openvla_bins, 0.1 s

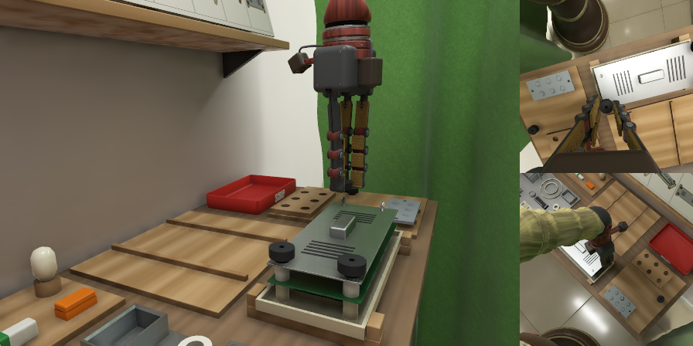R 123 4 544, 4 97 22, -65 19 -73, 25. Camera 1056, -3 -97 -22

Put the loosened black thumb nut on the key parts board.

131 123 138 129 167 137 42
